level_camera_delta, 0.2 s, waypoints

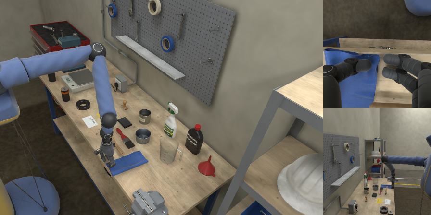R -211 1283 1043, 1 100 0, -60 0 80, 20, tips 0 -22 159, 15 21 160, -15 21 160. Camera 1298, 6 61 79, 99 -10 0

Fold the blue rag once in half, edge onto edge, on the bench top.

R499489502499499500501t500500500i500500500m500500500
